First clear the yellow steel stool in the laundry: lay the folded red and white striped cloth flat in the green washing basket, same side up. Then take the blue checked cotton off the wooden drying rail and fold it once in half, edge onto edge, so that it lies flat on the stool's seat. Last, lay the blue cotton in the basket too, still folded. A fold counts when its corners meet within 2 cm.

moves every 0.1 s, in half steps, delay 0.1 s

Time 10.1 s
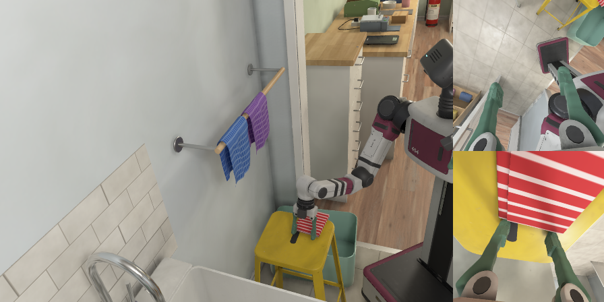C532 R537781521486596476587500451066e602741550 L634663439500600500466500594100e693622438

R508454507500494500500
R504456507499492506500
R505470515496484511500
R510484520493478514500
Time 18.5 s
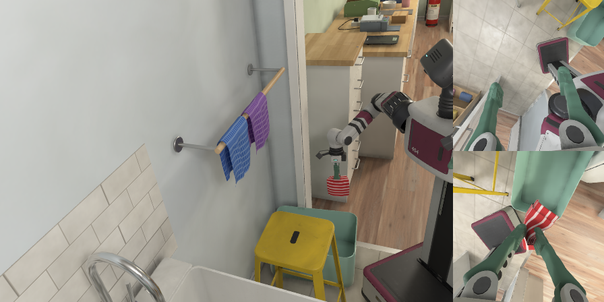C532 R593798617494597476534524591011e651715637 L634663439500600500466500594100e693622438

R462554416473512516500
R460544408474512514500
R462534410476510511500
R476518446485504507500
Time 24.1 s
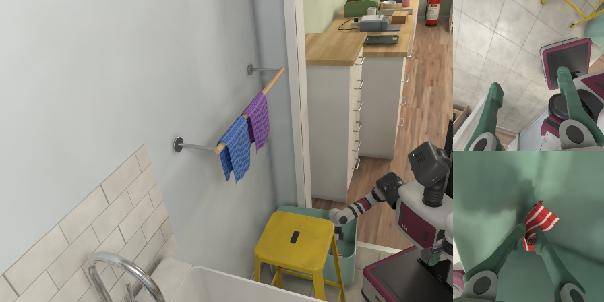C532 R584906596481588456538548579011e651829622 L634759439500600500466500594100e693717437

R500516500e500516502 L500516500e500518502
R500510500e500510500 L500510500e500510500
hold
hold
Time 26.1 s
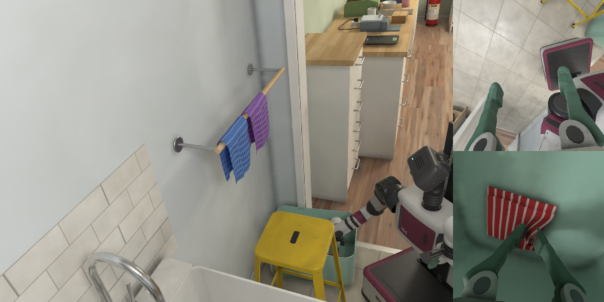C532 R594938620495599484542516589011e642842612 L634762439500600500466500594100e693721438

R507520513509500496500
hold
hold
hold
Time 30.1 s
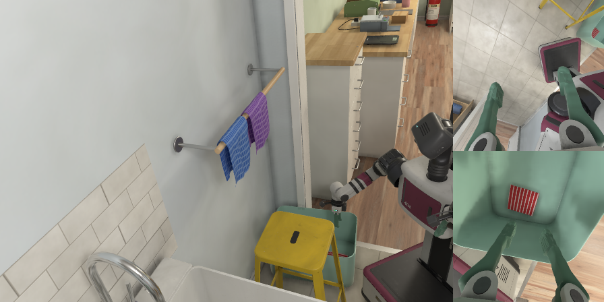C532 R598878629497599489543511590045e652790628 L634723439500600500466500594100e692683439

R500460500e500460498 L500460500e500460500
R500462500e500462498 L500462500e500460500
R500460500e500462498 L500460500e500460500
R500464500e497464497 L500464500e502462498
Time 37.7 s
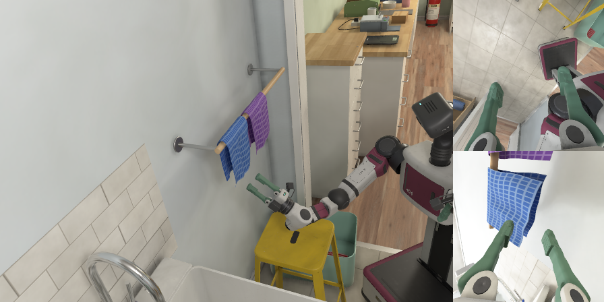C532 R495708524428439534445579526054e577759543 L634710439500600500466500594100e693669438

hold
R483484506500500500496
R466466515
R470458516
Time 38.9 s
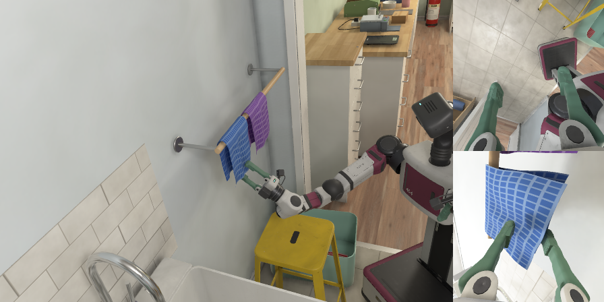C532 R487695528428439534445580526050e572747544 L634710439500600500466500594100e693669438

R493492505500500500460
R498498502500500500460
R500500500
hold
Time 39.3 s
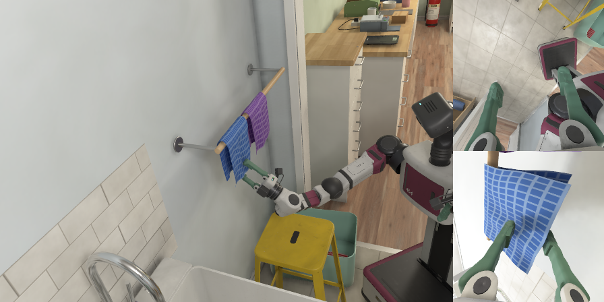C532 R486693529428439534445579526047e571745544 L634710439500600500466500594100e693669438

R500500500500500500460
R500500500500500500490
R500500500500500500490
R500500500500500500491
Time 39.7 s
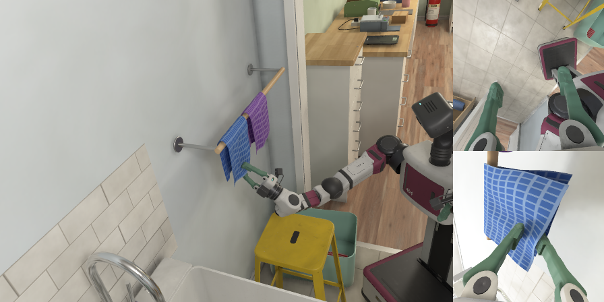C532 R486694528428439534445579526009e571745544 L634710439500600500466500594100e693669438

R500500500500500500491
hold
hold
hold
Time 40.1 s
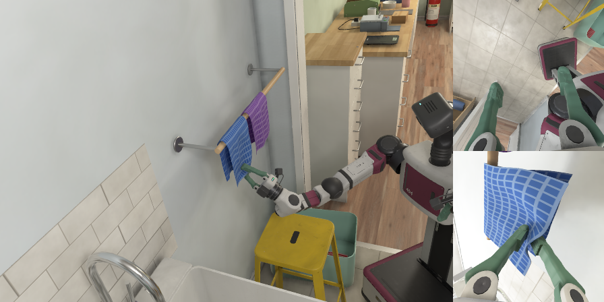C532 R486694528428439534445579526002e571745544 L634710439500600500466500594100e693669438

hold
hold
hold
hold
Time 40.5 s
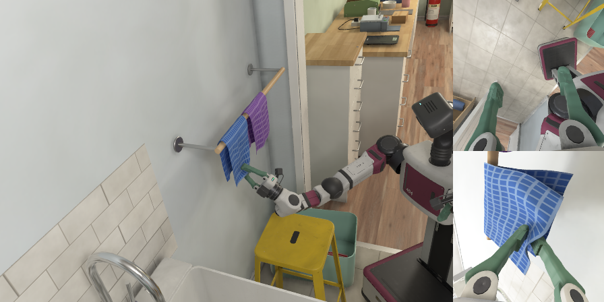C532 R486694528428439534445579526002e571745544 L634710439500600500466500594100e693669438

hold
hold
hold
hold
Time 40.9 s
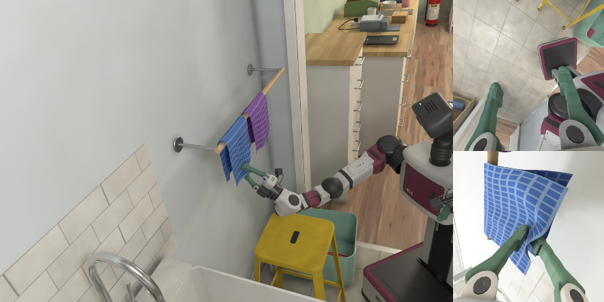C532 R486694528428439534445579526002e571745544 L634710439500600500466500594100e693669438

hold
hold
hold
hold
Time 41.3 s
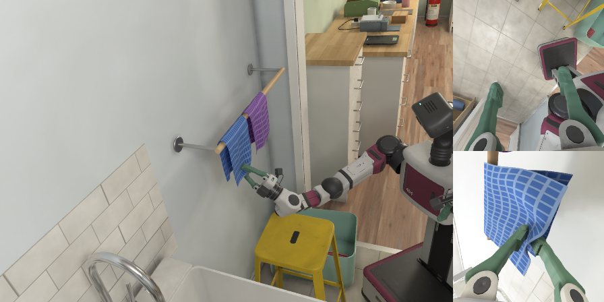C532 R486694528428439534445579526002e571745544 L634710439500600500466500594100e693669438

hold
hold
hold
hold
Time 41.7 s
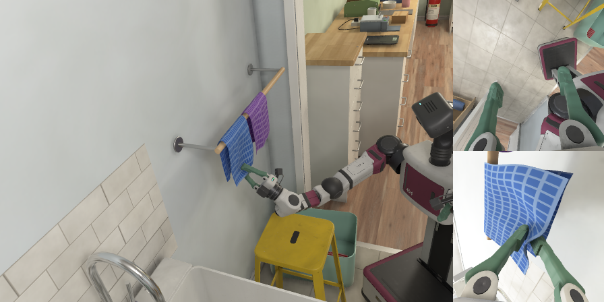C532 R486694528428439534445579526002e571745544 L634710439500600500466500594100e693669438

hold
hold
hold
hold
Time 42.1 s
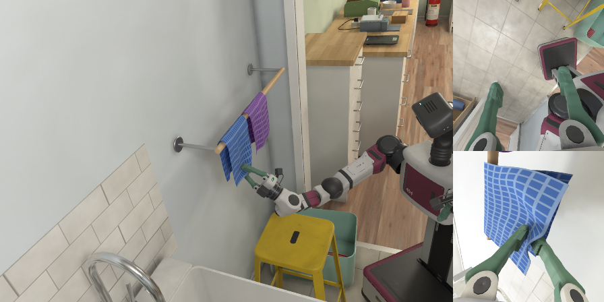C532 R486693528428439534445579526002e571745544 L634710439500600500466500594100e693669438

hold
hold
hold
hold
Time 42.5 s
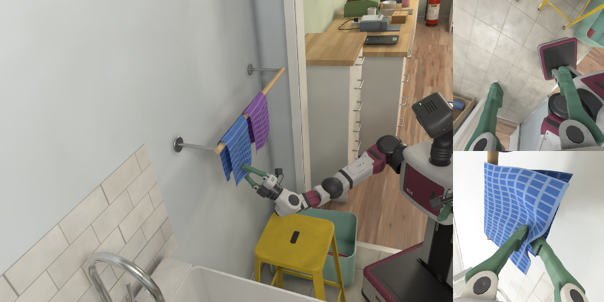C532 R486694528428439534445579526002e571745544 L634710439500600500466500594100e693669438

hold
hold
hold
hold
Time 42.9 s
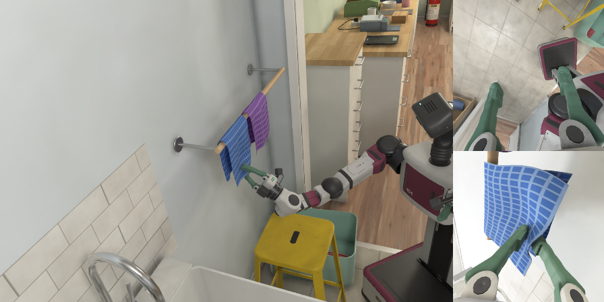C532 R486694528428439534445579527002e571745544 L634710439500600500466500594100e693669438

hold
hold
hold
hold
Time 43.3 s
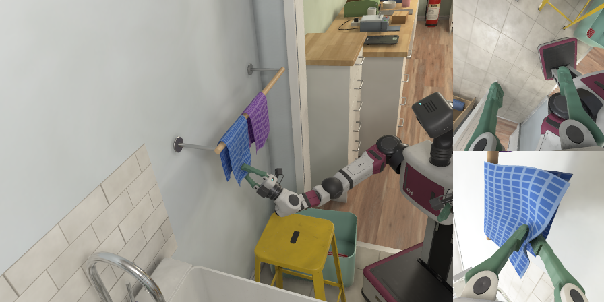C532 R486694528428439534445579526002e571745544 L634710439500600500466500594100e693669438

hold
hold
hold
hold
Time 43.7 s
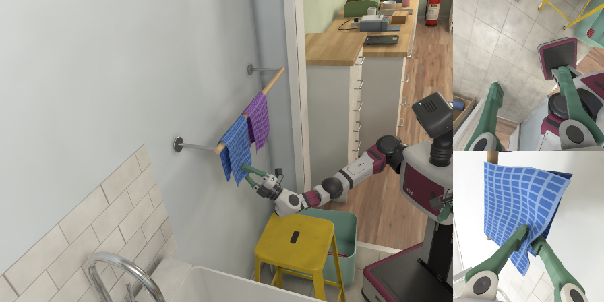C532 R486694528428439534445579526002e571745544 L634710439500600500466500594100e693669438

hold
hold
hold
hold
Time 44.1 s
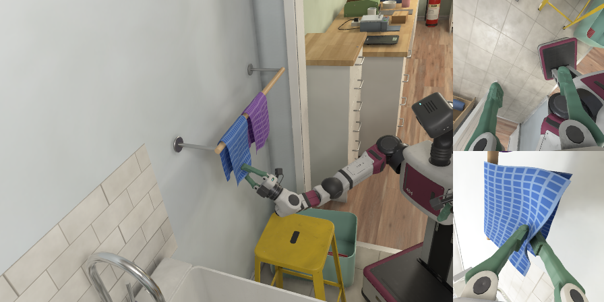C532 R486694528428439534445579526002e571745544 L634710439500600500466500594100e693669438

hold
hold
hold
hold
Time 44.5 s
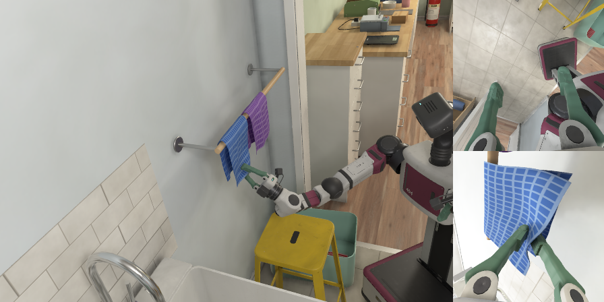C532 R486694528428439534445579526002e571745544 L634710439500600500466500594100e693669438

hold
hold
hold
hold
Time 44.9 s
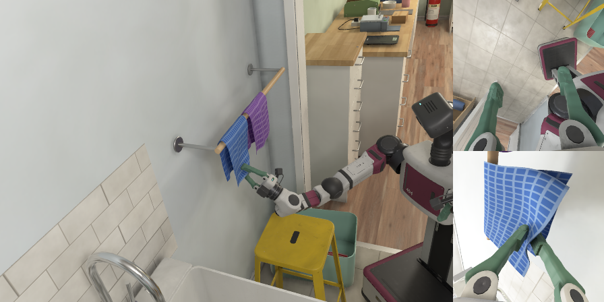C532 R486694528428439534445579526002e571745544 L634710439500600500466500594100e693669438

hold
hold
hold
hold
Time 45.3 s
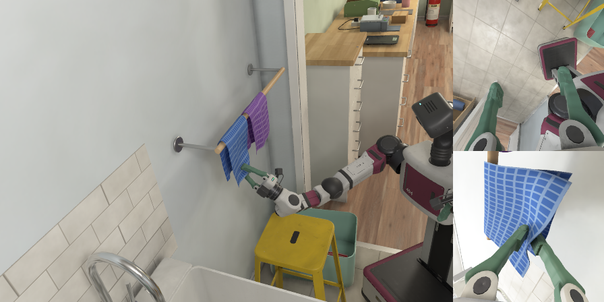C532 R486694528428439534445579526002e571745544 L634710439500600500466500594100e693669438

hold
hold
hold
hold
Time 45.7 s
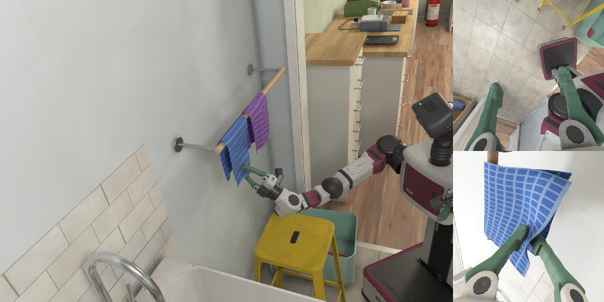C532 R486694528428439534445579526002e571745544 L634710439500600500466500594100e693669438

hold
hold
hold
hold
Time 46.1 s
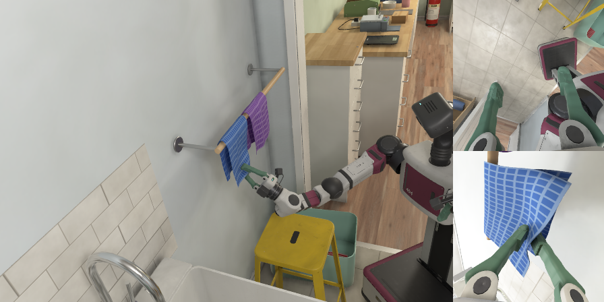C532 R486694528428439534445579526002e571745544 L634710439500600500466500594100e693669438

hold
hold
hold
hold
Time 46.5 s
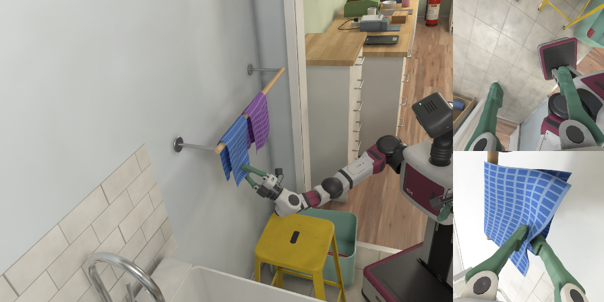C532 R486694528428439534445579526002e571745544 L634710439500600500466500594100e693669438

hold
hold
hold
hold
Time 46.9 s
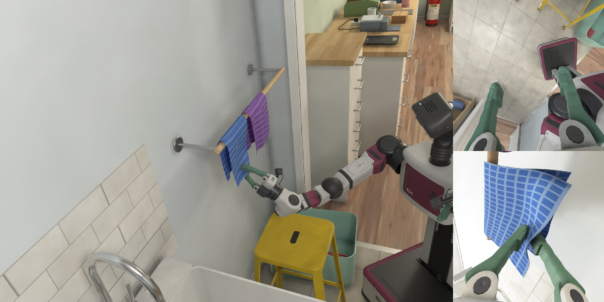C532 R486694528428439534445579526002e571745544 L634710439500600500466500594100e693669438

hold
hold
hold
R530492484497498494500
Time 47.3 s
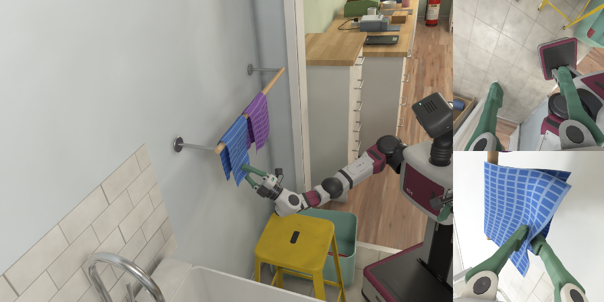C532 R486694528428439534445579526002e571745544 L634710439500600500466500594100e693669438

R562484469494498489500
R572480464492498487500
R570476466492498489500
R564468469494498487500
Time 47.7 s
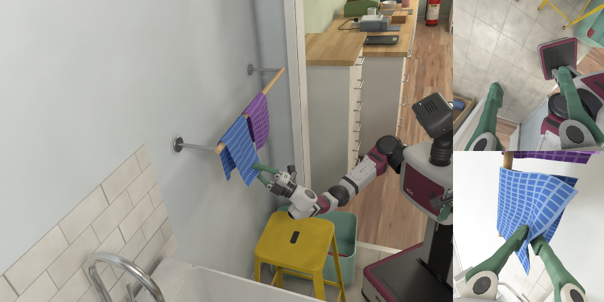C532 R498690522423447535452585522002e576752539 L634710439500600500466500594100e693669438

R559460472494500487500
R553450472494498487500
R549442473494498487500
R545438477494498489500
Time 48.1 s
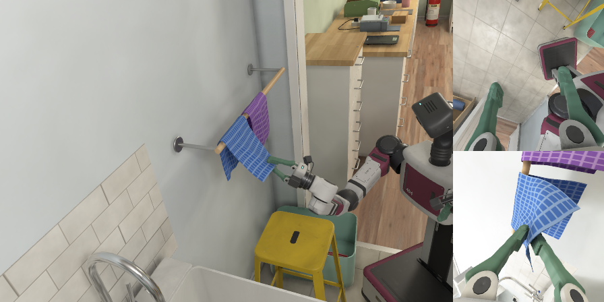C532 R512679516416458536462591517002e582747527 L634710439500600500466500594100e693669438

R542434480494498489500
R538432481495496491500
R534428483497496494500
R528426486497498496500
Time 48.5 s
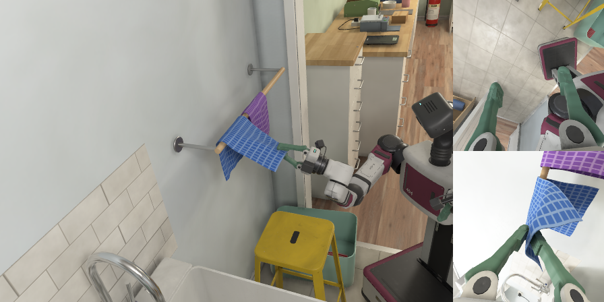C532 R520665512413464535467593513002e583737521 L634710439500600500466500594100e693669438

R523422489500498498500
R521420491500496500500
R519420491500494502500
R517420492503496504500
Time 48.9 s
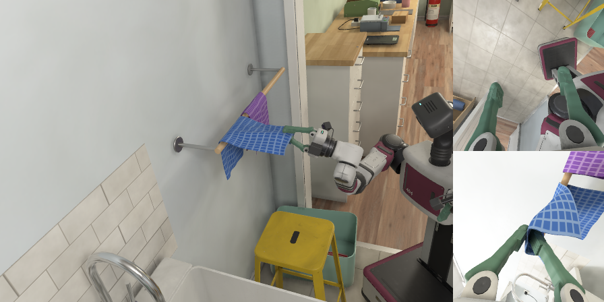C532 R525648509412466534468594512002e584720519 L634710439500600500466500594100e693669438

R515420494503496506500
R515418494503496508500
R513416494503496510500
R511416494503496510500
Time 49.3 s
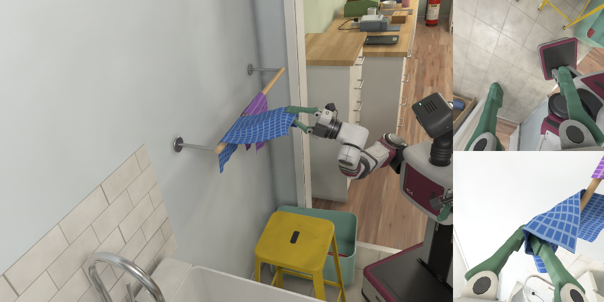C532 R529630508413461531463592513002e587704520 L634710439500600500466500594100e693669438

R509426495503494508500
R506456497
hold
R498500498500500502500
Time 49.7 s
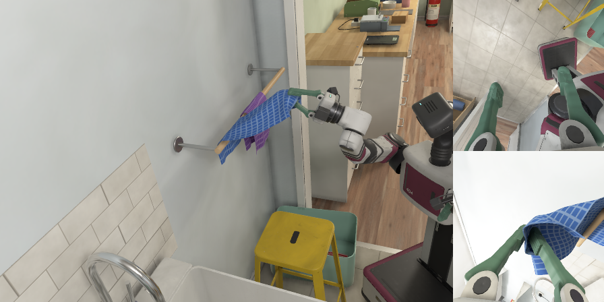C532 R531617507414457528459590514002e593690522 L634710439500600500466500594100e693669438

hold
hold
hold
hold
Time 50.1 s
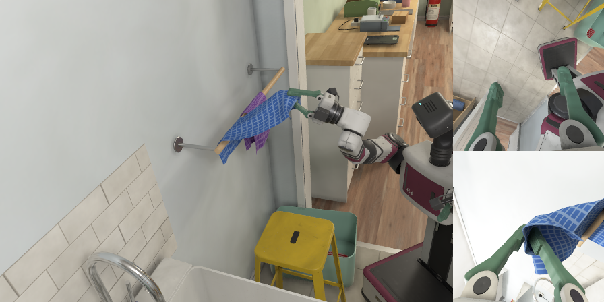C532 R530617507415456528459590514002e593690522 L634710439500600500466500594100e693669438

hold
hold
hold
hold
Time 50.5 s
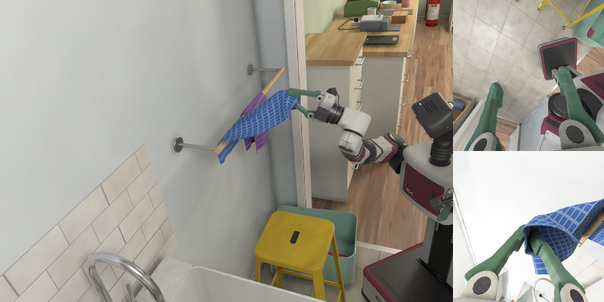C532 R530617507415456528459590514002e593690522 L634710439500600500466500594100e693669438

hold
R500498502 L500498500
R500492502e500494500 L500492500e500494500
R500482502e500484500 L500482500e500484500
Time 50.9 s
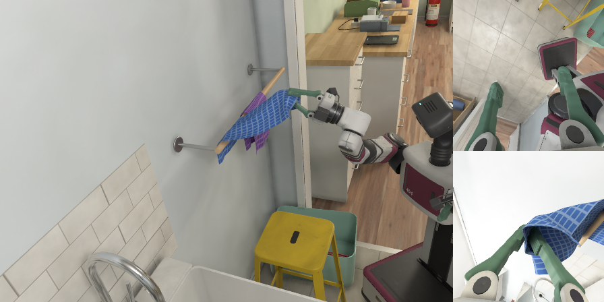C532 R530617507415456528459590514002e593690522 L634710439500600500466500594100e693669438

R502470500e500472500 L500472500e500472500
R502460500e502460500 L500462500e500462500
R502452500e506450501 L500452500e500456502
R500448500e508444503 L500448502e499456506
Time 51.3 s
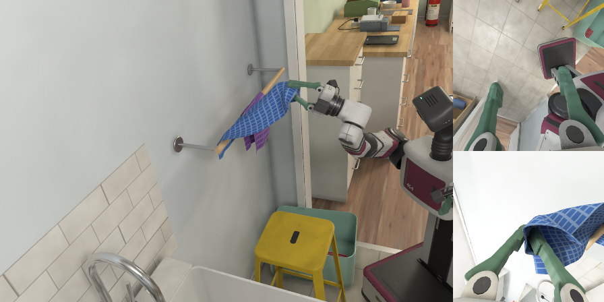C532 R530610507415456528459590514002e593683522 L634703439500600500466500594100e693663438

R500454500e504452501 L502454502e500458502
R500460500e498462500 L502460500e500460498
R500462500e498464500 L500462500e500460498
R500460500e500460500 L500460500e500460500
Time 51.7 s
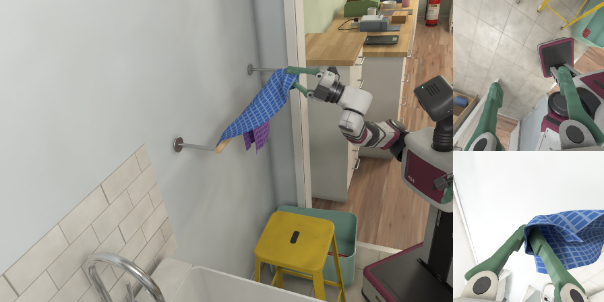C532 R530599507415456528459590514002e594672522 L634692439500600500466500594100e692653439

R500458500e502458500 L500458500e500460502
R500460502e498462500 L500460500e500460500
R500460500e498462500 L500462502e500460500
R500458500e502458500 L500458500e500458500
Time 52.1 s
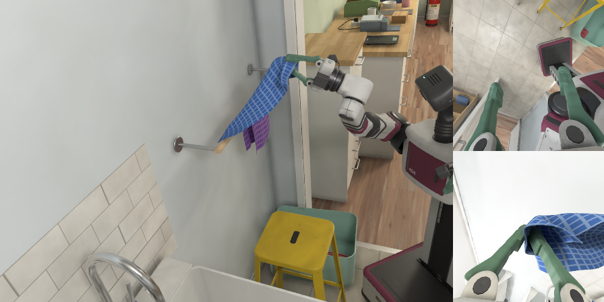C532 R530590507415457528459590514002e594663522 L634683439500600500466500594100e692644439

R502458500e500458500 L500458500e500460500
R500462500e498464500 L500462500e500460500
R500462500e498464500 L500462500e500460498
R500460500e498460500 L500460500e500460500
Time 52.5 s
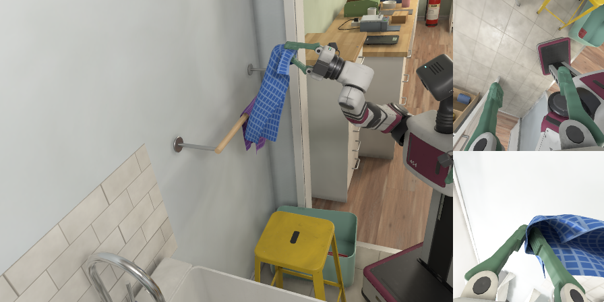C532 R530581507415456528459590514002e594654522 L634674439500600500466500594100e692635439

R500460500e500460500 L500460502e500460500
R500462500e498464500 L500462502e502462498
R500468502e490476497 L500470500e501464494
R500480500e490488497 L500482500e501474494
